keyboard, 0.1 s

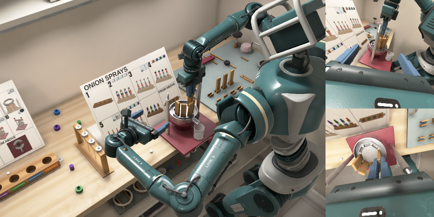R 88 884 1073, -2 100 2, 76 0 65, 7. L -59 854 893, 57 21 79, 81 0 -58, 109. Base. Camera 1057, -2 67 74, 100 3 0

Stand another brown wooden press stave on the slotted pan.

R> z12
